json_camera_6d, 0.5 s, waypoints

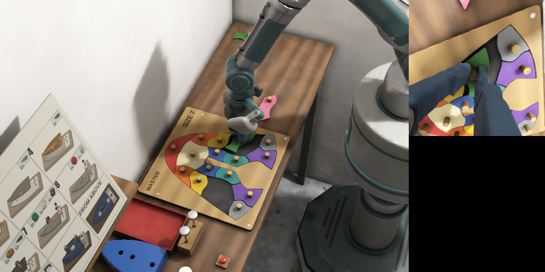R 108 2 1661, 7 66 75, 50 63 -60, 13. Camera 1336, -5 -63 -78
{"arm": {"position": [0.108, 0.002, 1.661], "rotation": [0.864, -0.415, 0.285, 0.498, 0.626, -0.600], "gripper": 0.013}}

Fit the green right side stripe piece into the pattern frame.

{"arm": {"position": [0.109, 0.005, 1.667], "rotation": [0.868, -0.410, 0.279, 0.491, 0.625, -0.608], "gripper": 0.010}}
